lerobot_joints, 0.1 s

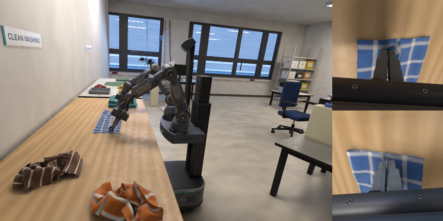R joints 13 28 20 100 -51 37 -55, 563 -226 842, 44 0 -90, -90 0 -44, 3. L joints -13 26 -19 100 -19 28 -82, 560 256 843, 44 0 -90, 90 1 44, 2. Torso joints 378. Base. Camera 478 1474 1318, -21 -94 -28, -98 20 7
{"right_j1.pos": 12.7, "right_j2.pos": 27.9, "right_j3.pos": 19.7, "right_j4.pos": 99.9, "right_j5.pos": -51.0, "right_j6.pos": 37.1, "right_j7.pos": -54.9, "right_grip.pos": 2, "left_j1.pos": -12.9, "left_j2.pos": 26.2, "left_j3.pos": -18.9, "left_j4.pos": 99.9, "left_j5.pos": -19.0, "left_j6.pos": 28.2, "left_j7.pos": -81.9, "left_grip.pos": 2, "t1.pos": 377.8, "forward.pos": 0.0, "left.pos": 0.0, "turn_left.pos": 0.0}

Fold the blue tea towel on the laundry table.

{"right_j1.pos": 12.6, "right_j2.pos": 27.5, "right_j3.pos": 18.6, "right_j4.pos": 102.5, "right_j5.pos": -52.4, "right_j6.pos": 35.0, "right_j7.pos": -53.1, "right_grip.pos": 1, "left_j1.pos": -12.9, "left_j2.pos": 26.4, "left_j3.pos": -19.5, "left_j4.pos": 102.1, "left_j5.pos": -19.6, "left_j6.pos": 26.0, "left_j7.pos": -81.3, "left_grip.pos": 0, "t1.pos": 377.8, "forward.pos": -0.1, "left.pos": -0.2, "turn_left.pos": 0.0}
